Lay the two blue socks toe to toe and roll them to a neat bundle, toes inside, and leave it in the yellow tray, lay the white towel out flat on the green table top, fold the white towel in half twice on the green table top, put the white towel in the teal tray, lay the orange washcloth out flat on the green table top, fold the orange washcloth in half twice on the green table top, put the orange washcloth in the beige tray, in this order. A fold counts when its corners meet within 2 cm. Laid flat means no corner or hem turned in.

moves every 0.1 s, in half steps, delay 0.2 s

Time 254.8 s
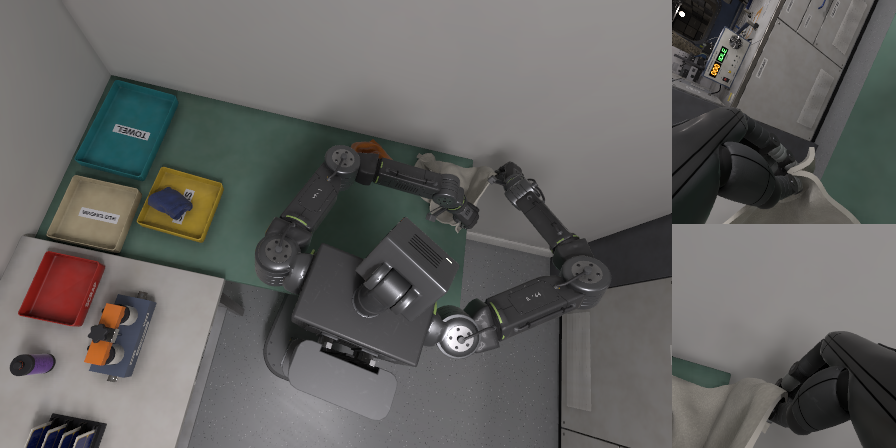C571 R657761380489597522550486586000t513530605i517543606m504541607r490538602l477540592e657691281 L625764339519597516416508554000t513466604i519455605m505465604r489462602l477460592e525720359

R452418491496476501500 L470414478489482499500
R452418491502478493500 L472414479486480499500
R452420491507478486500 L470414478485478497500
R451420492508478482500 L470412478485478497500
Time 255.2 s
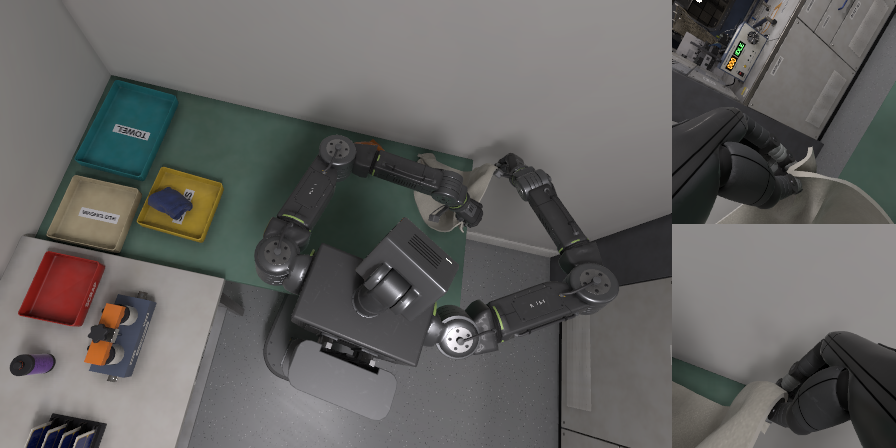C571 R650748379483597516538492592000t513530605i517543606m504541607r490538602l477540592e658689277 L621750335518597513412511546000t513466604i519455605m505465604r489462602l477460592e521713362

R450420491508478482500 L470412478485476497500
R450418491510478481500 L469412479485476497500
R450418488510480481500 L469412479483476496500e478456508
R451416486510480481500 L468410478483478496500
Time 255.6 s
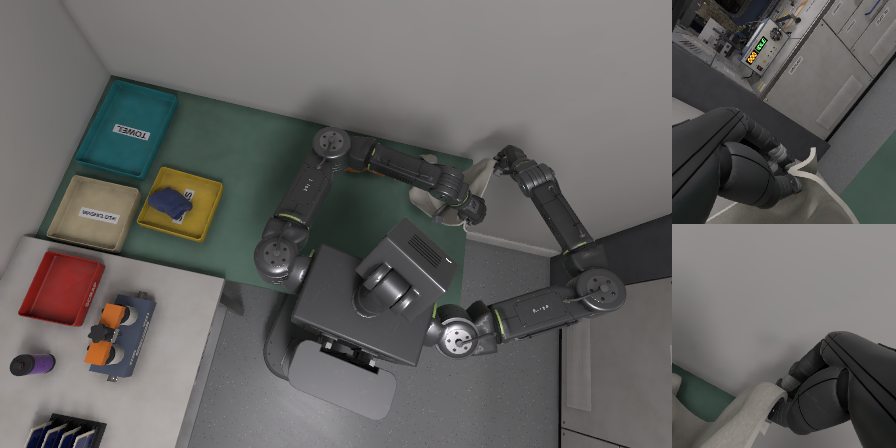C571 R643736378489598518526485595000t513530605i517543606m504541607r490538602l477540592e658686274 L617737332518598507407515533000t513466604i519455605m505465604r489462602l477460592e518707364

R453414488510480481500 L466410479486478496500
R456416488510480484500 L466414479486478496500
R467438492508484488500 L476438484
R481464493
